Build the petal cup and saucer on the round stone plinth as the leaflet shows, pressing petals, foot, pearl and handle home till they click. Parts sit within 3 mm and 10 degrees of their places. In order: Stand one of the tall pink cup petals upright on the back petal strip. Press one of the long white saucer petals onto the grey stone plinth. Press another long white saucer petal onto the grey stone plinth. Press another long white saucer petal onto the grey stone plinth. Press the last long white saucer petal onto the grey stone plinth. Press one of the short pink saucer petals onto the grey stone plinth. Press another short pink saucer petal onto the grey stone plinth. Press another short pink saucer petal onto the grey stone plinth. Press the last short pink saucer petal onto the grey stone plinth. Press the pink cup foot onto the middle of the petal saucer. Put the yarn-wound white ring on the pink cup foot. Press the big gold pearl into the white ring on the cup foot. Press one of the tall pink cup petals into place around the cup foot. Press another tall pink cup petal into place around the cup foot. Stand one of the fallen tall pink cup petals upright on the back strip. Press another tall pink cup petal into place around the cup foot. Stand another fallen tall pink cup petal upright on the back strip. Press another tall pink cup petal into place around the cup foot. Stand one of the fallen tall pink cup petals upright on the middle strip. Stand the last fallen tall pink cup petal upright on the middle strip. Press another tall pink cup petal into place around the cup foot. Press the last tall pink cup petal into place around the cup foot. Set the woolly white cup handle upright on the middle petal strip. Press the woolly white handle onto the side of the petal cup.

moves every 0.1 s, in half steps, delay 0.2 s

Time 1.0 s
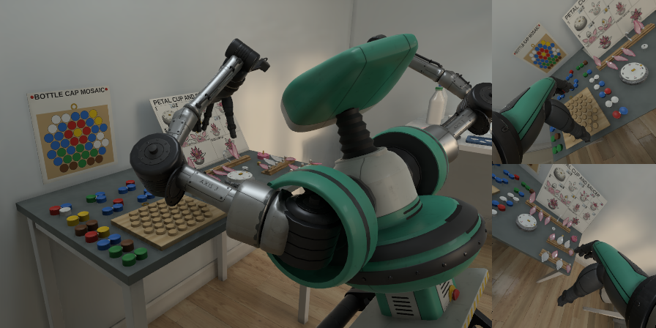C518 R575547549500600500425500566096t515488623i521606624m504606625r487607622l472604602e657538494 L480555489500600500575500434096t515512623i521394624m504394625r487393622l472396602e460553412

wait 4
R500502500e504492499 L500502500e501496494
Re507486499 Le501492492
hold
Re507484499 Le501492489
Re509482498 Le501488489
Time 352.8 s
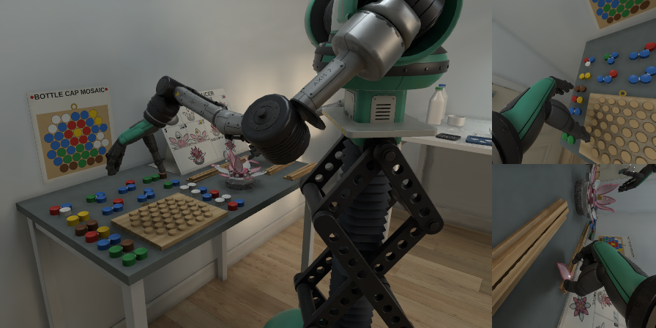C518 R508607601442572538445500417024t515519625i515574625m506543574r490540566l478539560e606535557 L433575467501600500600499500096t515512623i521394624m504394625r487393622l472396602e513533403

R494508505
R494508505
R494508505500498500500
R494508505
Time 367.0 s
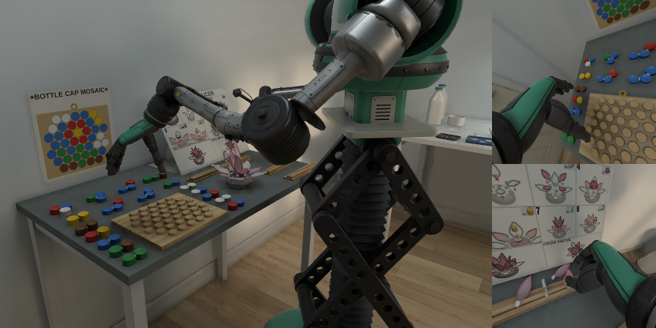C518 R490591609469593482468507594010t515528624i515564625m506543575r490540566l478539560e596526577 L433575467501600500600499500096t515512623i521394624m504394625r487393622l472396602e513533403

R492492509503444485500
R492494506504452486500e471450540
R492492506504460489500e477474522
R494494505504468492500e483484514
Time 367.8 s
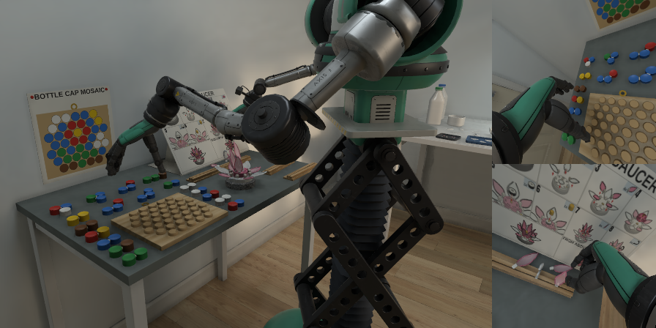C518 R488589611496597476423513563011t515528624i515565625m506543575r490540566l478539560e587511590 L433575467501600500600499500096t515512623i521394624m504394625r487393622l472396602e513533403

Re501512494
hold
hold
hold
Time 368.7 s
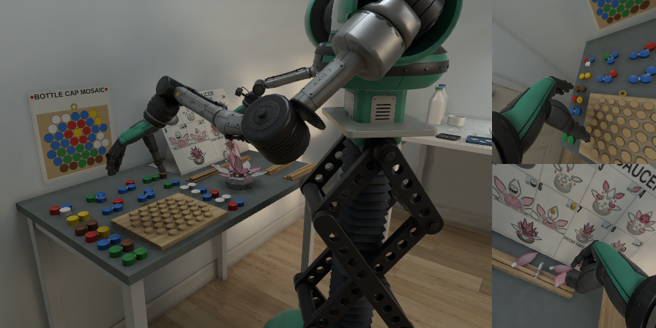C518 R488592610497597476423513562011t515528624i515565625m506543575r490540566l478539560e587513589 L433575467501600500600499500096t515512623i521394624m504394625r487393622l472396602e513533403

R507530486
R508526491
R506518495
R506514495
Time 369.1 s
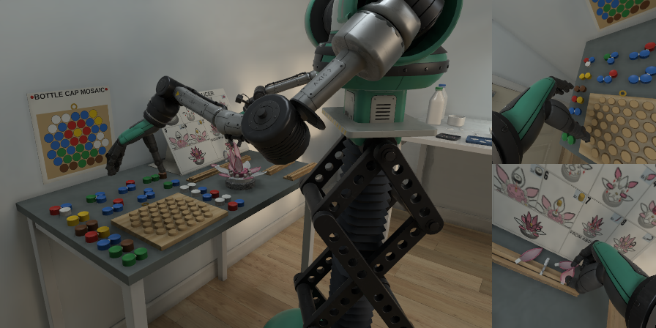C518 R489597607497597476423513563011t515528624i515565625m506543575r490540566l478539560e587516588 L433575467501600500600499500096t515512623i521394624m504394625r487393622l472396602e513533403

hold
hold
hold
Rt500504500i500495500
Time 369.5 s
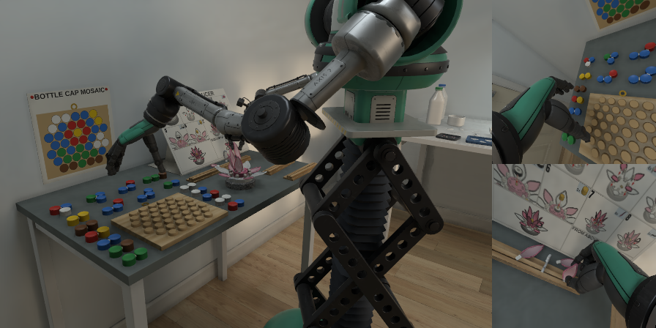C518 R490599607497597476423513563011t515528624i515565625m506543575r490540566l478539560e588517587 L433575467501600500600499500096t515512623i521394624m504394625r487393622l472396602e513533403

hold
Rt500504500i501495500
Rt500504500i501494500
Rt500504500
Ri500495500
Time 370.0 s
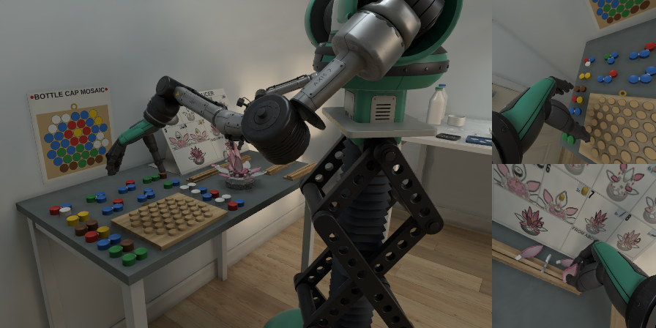C518 R490599607497597476423513563003t515533624i516559626m506543575r490540566l478539560e588517587 L433575467501600500600499500096t515512623i521394624m504394625r487393622l472396602e513533403

Rt499504500i500494500
Rt500504500i501495500
Rt500504500
Rt500504500
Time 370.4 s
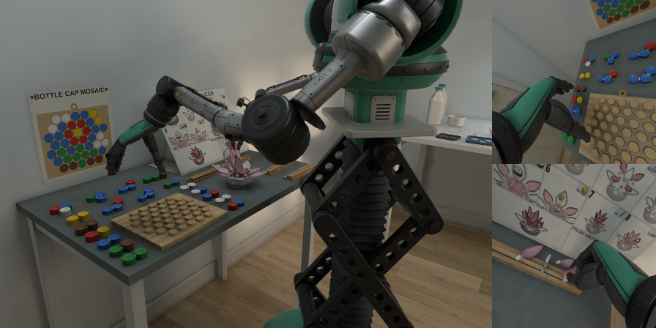C518 R490599607497597476423513563000t515537624i516553626m506543575r490540566l478539560e588517587 L433575467501600500600499500096t515512623i521394624m504394625r487393622l472396602e513533403

R500496500t500502499i500495498m500500499r500500499l500500499
R500490500m500500498r500500498l500500498
R500484500m500500497r500500497
R500478500i500497499l501501498
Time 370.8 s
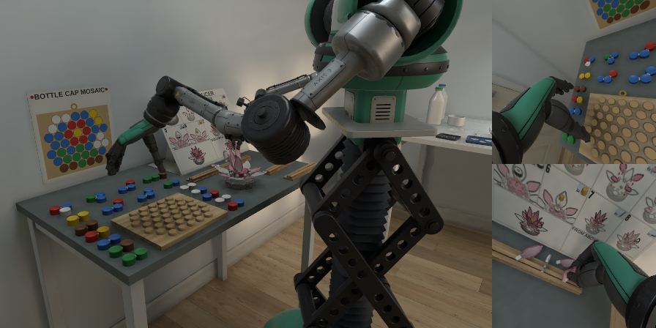C518 R490598607497597476423513563000t515538624i517552626m506543574r490540566l478539559e588517587 L433575467501600500600499500096t515512623i521394624m504394625r487393622l472396602e513533403

R500480500m500500498
R500484500
R500492500
hold
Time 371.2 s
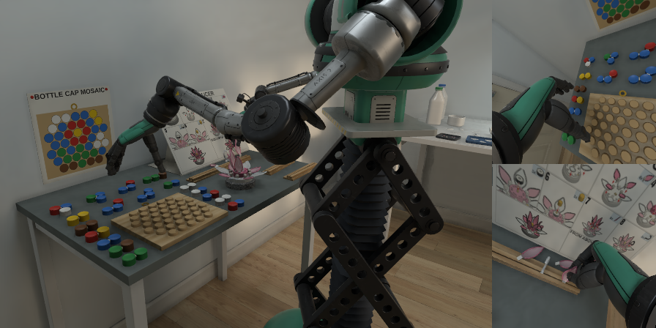C518 R490594607497597476423513563000t515537624i517552626m506543571r490540563l479540557e589515587 L433575467501600500600499500096t515512623i521394624m504394625r487393622l472396602e513533403

hold
R500492497t501507498i501493498m500500499r500501499l500500499
R501484494t502511496i502489496m500500497r500500497l500500498
R501476489t502512496i502488496e508490501
R502474480500502500500m500500497r499500497l500500498e512492498
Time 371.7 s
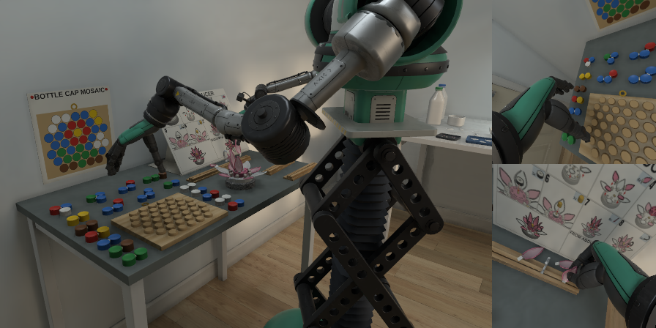C518 R490593607497597476423513563000t515538624i517551626m506543570r490541563l479540557e590515587 L433575467501600500600499500096t515512623i521394624m504394625r487393622l472396602e513533403

R503470466500512500500m500500497r500500497l500501498e518504490
R506468454499524498500m500500497l500501498
R507464440500536497500m500500497r500501497l500501498
R507462427500544497500
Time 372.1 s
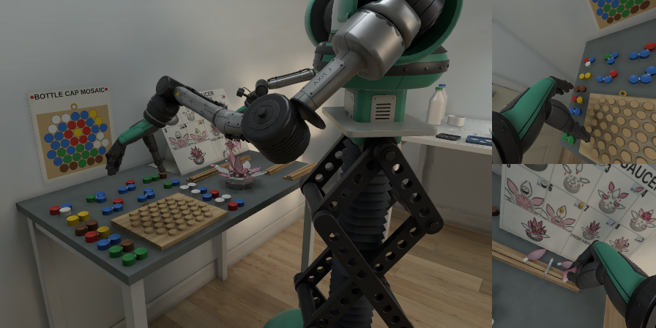C518 R491588602496597477427513567000t515538624i517550625m506543566r490540559l479540554e593516585 L433575467501600500600499500096t515512623i521394624m504394625r487393622l472396602e513533403

R508462416499554496500i502490496m500501498l500501498e500538474
R510464411499560496500e483540480
R510470409499562496500r500501499e466544484
R510476406499562496500e452552483
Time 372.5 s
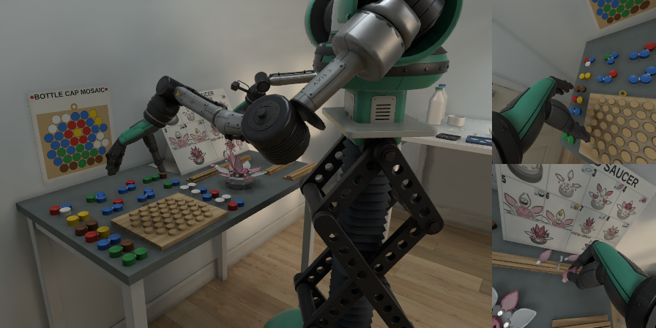C518 R493579585489597480458514590000t515537624i517549625m506544563r490541557l478542552e594523580 L433575467501600500600499500096t515512623i521394624m504394625r487393622l472396602e513533403

R511478403498562494500i501493497m500501499e438558476
R512482402496560495500r499501499e432564465
R510494409497550497500e438560460
R508510418497538497500e435522497
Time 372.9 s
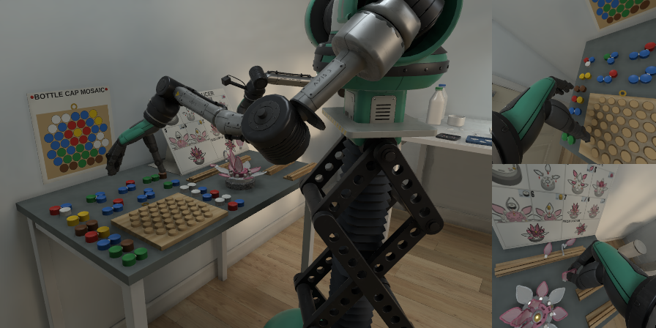C518 R495575568484597484495515599000t515537624i518548625m506545563r490542556l478542551e584535575 L433575467501600500600499500096t515512623i521394624m504394625r487393622l472396602e513533403

R507526445497524497500e443482534
R507542476e468472537
R503546495497502497500e493490514
R502536499e502500499
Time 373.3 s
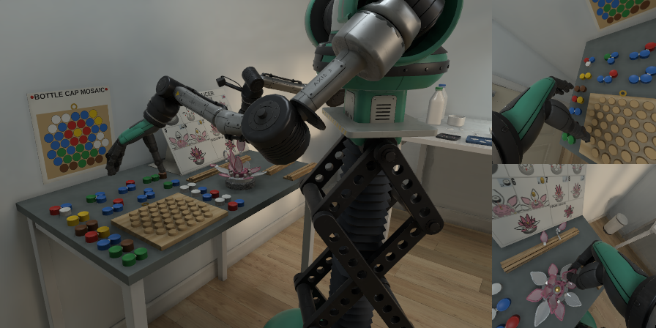C518 R496578554481598488519516597000t515537624i518548625m506545562r490543556l478542551e574535577 L433575467501600500600499500096t515512623i521394624m504394625r487393622l472396602e513533403

R502522499499500498500e503502497
R502512499
R500506500
hold
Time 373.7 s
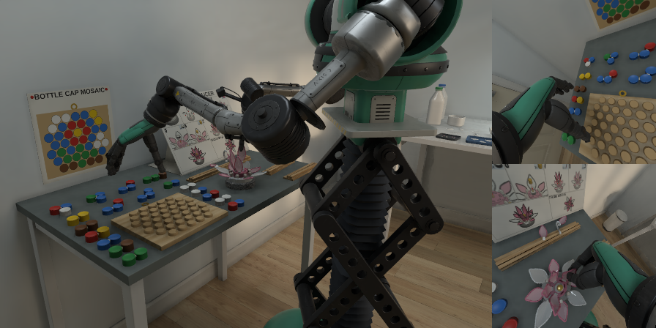C518 R497585554482598487520516597000t515537624i518548625m506545562r490543556l478542551e574536577 L433575467501600500600499500096t515512623i521394624m504394625r487393622l472396602e513533403

hold
hold
R500500500498500501500t503514496i501494498
R500504500495504504500
R500510503493506504500
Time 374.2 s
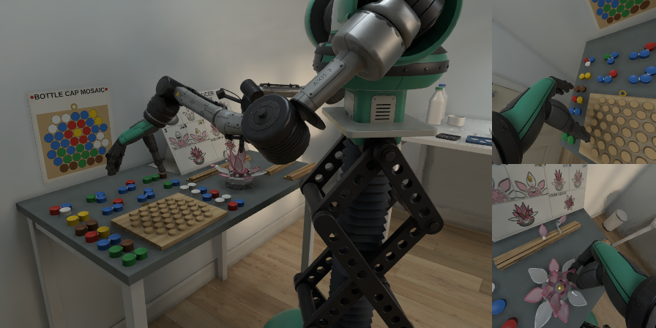C518 R496585554482598487520517597000t515537624i518548625m506545562r490543556l478542551e574536577 L433575467501600500600499500096t515512623i521394624m504394625r487393622l472396602e513533403

R500512503493506504500
R501512502i500491496
R500508500
R500508500
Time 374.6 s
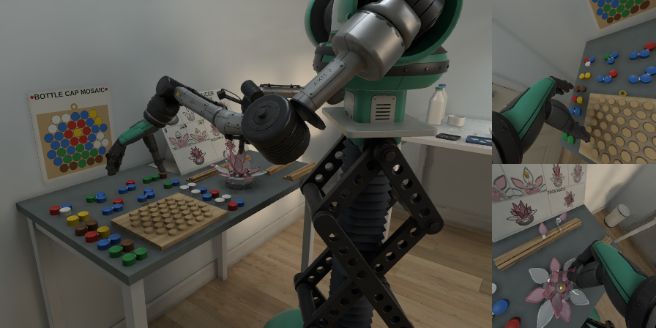C518 R496587554480596483523521595000t516538624i518550625m506545562r490543556l478542551e576536576 L433575467501600500600499500096t515512623i521394624m504394625r487393622l472396602e513533403

R500506500
R500508500t503513495i501493498
R500510500
R500512500
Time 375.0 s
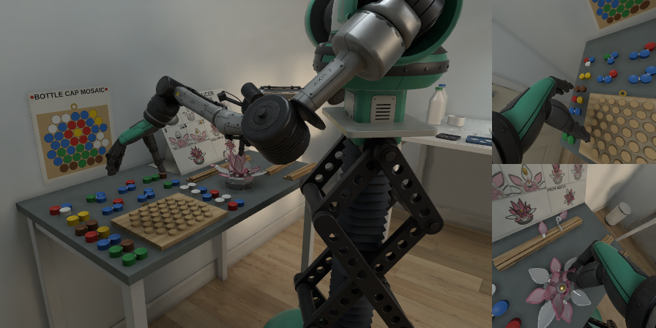C518 R496589554479596483523521595000t515537625i517549625m506545562r490543556l478542551e577536576 L433575467501600500600499500096t515512623i521394624m504394625r487393622l472396602e513533403

R500512500
R502512499
R500498500
hold
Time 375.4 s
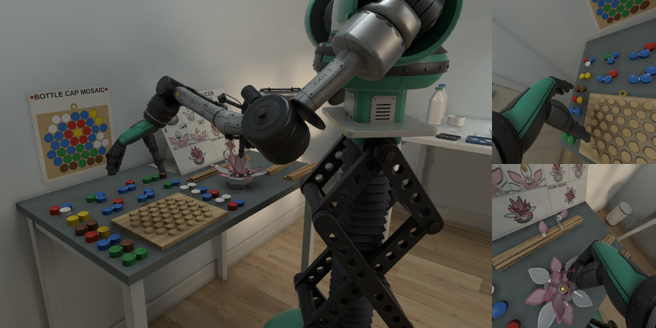C518 R496591554479596483523521595000t515538624i517550625m506545562r490543556l478542551e577536575 L433575467501600500600499500096t515512623i521394624m504394625r487393622l472396602e513533403

hold
R499500498
hold
hold
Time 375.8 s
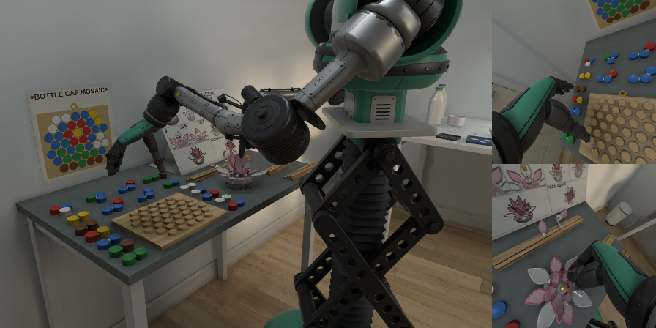C518 R496591554480596483523521595000t515538624i517550625m506545562r490543556l478542551e577536575 L433575467501600500600499500096t515512623i521394624m504394625r487393622l472396602e513533403

Rt503511497i501493498
Rt501505499i500497499
Rt500499500i500501500
Rt500498500
R500500500t501497500i500501500
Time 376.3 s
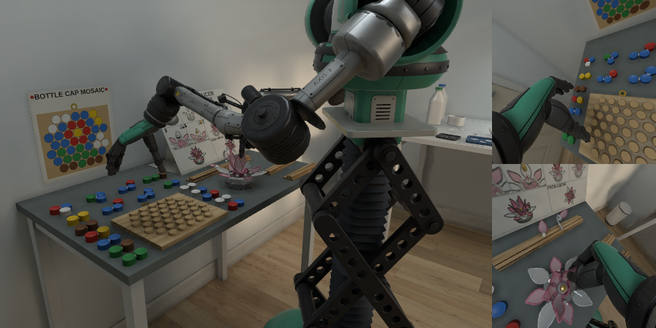C518 R496591554479596483523521595000t515538624i517552626m506545562r490543556l478542551e577536575 L433575467501600500600499500096t515512623i521394624m504394625r487393622l472396602e513533403

Rt501497500
Rt500495500i499504501m500500501r500500501
Rt500492500i498512500m500500502r500497503l500500503
Rt500494500m500499504r500498506l501498505
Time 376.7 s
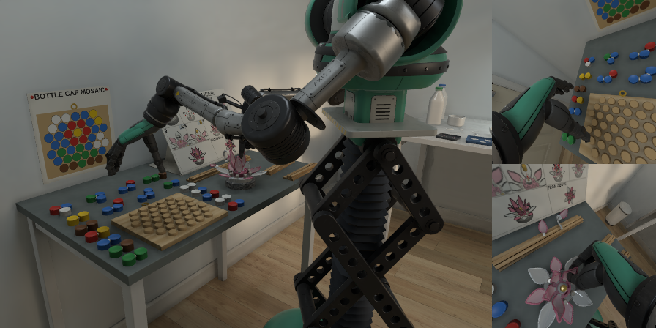C518 R496591554479596483523521595000t515535624i516553626m506545562r490543556l478542551e577536575 L433575467501600500600499500096t515512623i521394624m504394625r487393622l472396602e513533403

Rt500498500i499507499m500499506r500499504l501497504
Rt500502500i500501499m500497506r500500503l501498504
Rm500499506r500500502l500500503
Ri500499500m500500505
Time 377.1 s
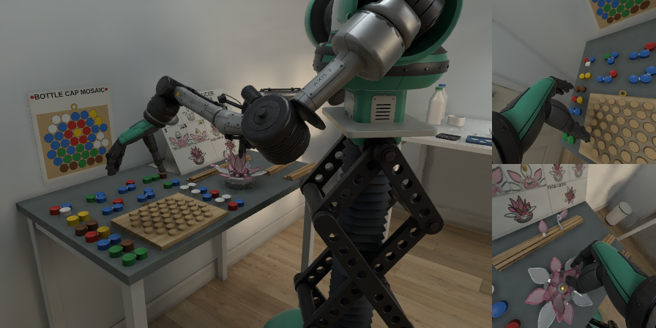C518 R496591554479596483523521595010t515529624i515564626m506544568r490540561l479540556e577536575 L433575467501600500600499500096t515512623i521394624m504394625r487393622l472396602e513533403

Rr500500502l500500502
Rm500500502r500500502
Rm500500501r500500502
Rr500500502
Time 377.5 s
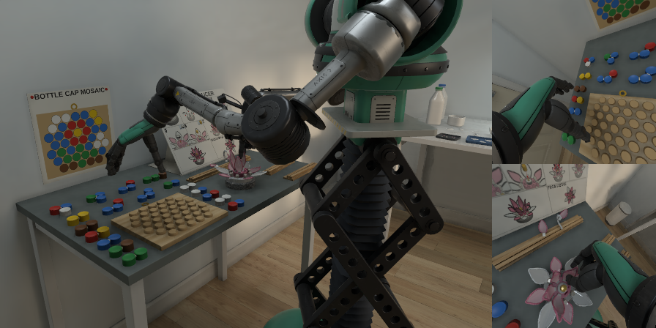C518 R496591554479596483523521595007t515531624i515563626m507543574r490540565l478539559e577536575 L433575467501600500600499500096t515512623i521394624m504394625r487393622l472396602e513533403

Rl501500501
hold
R500498500t500498500i500501500
R501494502
R501486504
R501476507
R502468512t500499500i500502500
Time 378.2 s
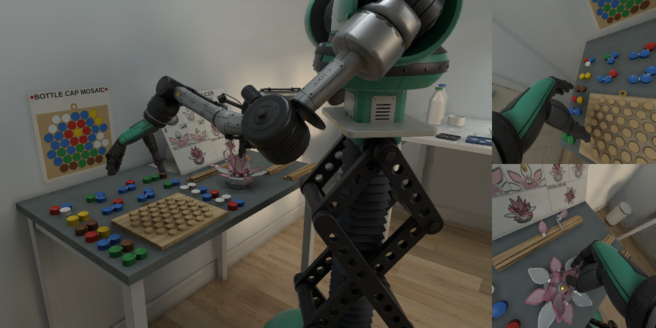C518 R496589555479596483523521595009t515530624i515563626m507544574r490540566l479539560e577536575 L433575467501600500600499500096t515512623i521394624m504394625r487393622l472396602e513533403

R495466519t500495500i500506500
R487466529500498500500
R480476532502484499500
R479492528503464497500
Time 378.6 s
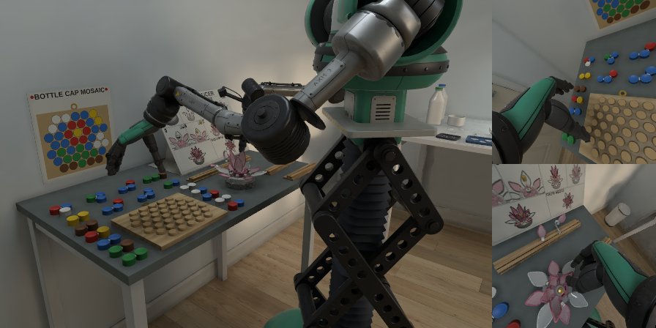C518 R496584557479596483523522595013t515527624i515567625m507544574r490540566l479539560e577534577 L433575467501600500600499500096t515512623i521394624m504394625r487393622l472396602e513533403

R476504525505448496500e496452542
R477508522506440495500
R477508519507436496500
R477508519507436496500
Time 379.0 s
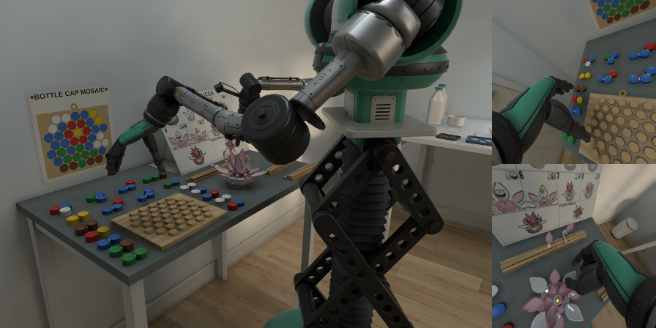C518 R491582563486597481497519598017t515525624i515569626m507544574r490540566l479539560e576526585 L433575467501600500600499500096t515512623i521394624m504394625r487393622l472396602e513533403

R478508518507436499500
R480508517507436499500
R481510515507436499500e497442528
R481508515507436502500e493440526
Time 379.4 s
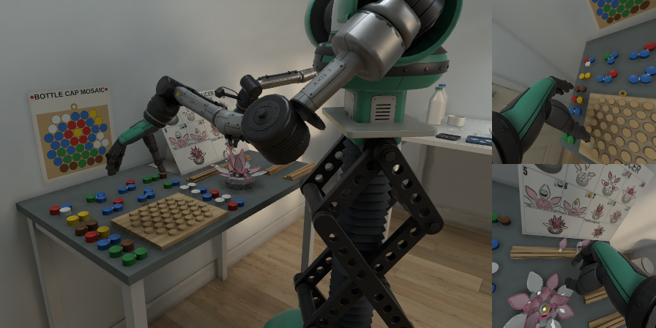C518 R487584567497598482454515588017t515525624i515569626m507544574r490540566l479539560e576515591 L433575467501600500600499500096t515512623i521394624m504394625r487393622l472396602e513533403

R481510515507436502500e495446522
R481510515507436502500
R480508517507436505500
R481508515505436506500
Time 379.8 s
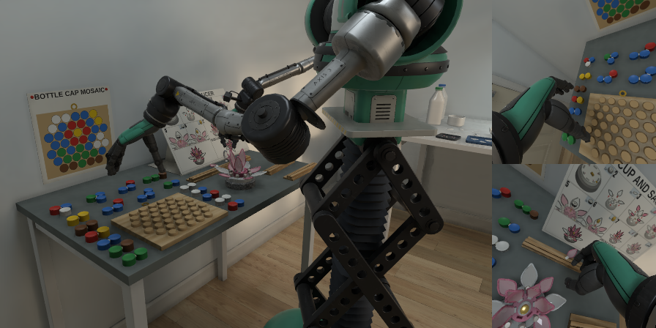C518 R483586571505599489417510554017t515525624i515569626m507544574r490540566l479539560e574504596 L433575467501600500600499500096t515512623i521394624m504394625r487393622l472396602e513533403

R481510515505436506500
R483510517505436506500e481472508
R482510520505436506500e478482505
R481510521504438507500e464472506
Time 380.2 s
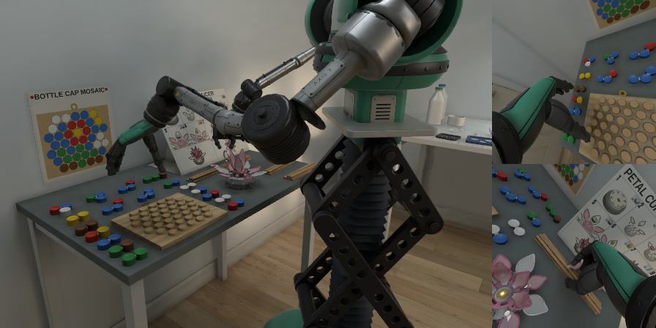C518 R479588574505600495402506517017t515525624i515569626m507544574r490540566l479539560e570496598 L433575467501600500600499500096t515512623i521394624m504394625r487393622l472396602e513533403

R482508520504448507500e455464506
R486506517502460506500e456466503
R489502515503468503500e454466501
R490504513503474503500e453468497
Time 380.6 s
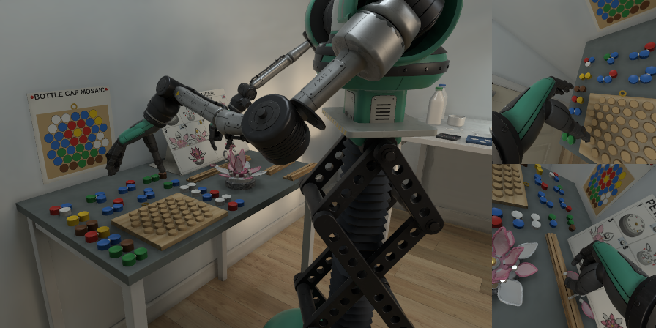C518 R475590577502600499403502478017t515525624i515569626m507544574r490540566l479539560e562490599 L433575467501600500600499500096t515512623i521394624m504394625r487393622l472396602e513533403

R492504512503478503500e462478495
R494502508501482502500
R495500504500488500500
R498500501498494501500
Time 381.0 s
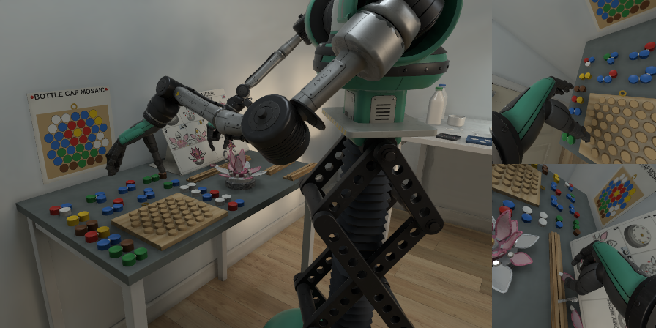C518 R473591580500600500408500460017t515525624i515569626m507544574r490540566l479539560e555486599 L433575467501600500600499500096t515512623i521394624m504394625r487393622l472396602e513533403

hold
hold
hold
Rt500499500i499501500
